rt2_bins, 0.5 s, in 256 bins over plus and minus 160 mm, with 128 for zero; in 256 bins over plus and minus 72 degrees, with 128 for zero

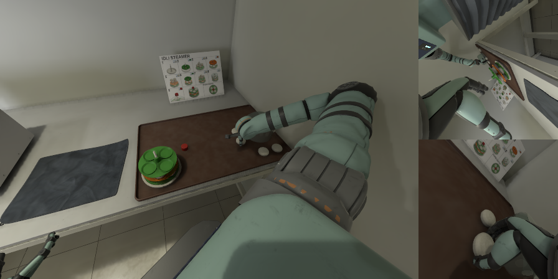R 295 -522 1010, -8 -7 -99, 62 -79 0, 44, tips 13 12 104, 17 68 105, 3 68 105. L 368 223 1141, 90 -38 -21, 39 92 0, 81, tips 13 10 103, 18 -89 104, 3 -90 105. Base. Head -44 47. Camera 51 -56 1551, 49 -47 -73, -69 -72 0

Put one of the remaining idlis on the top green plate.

0 132 136 148 128 128 131 163 128 128 128 129 128 128 128 128 128 128 128 128 128 128 128 0 128 128 128 128 128 128 128 128 128 128 128 128 128 128
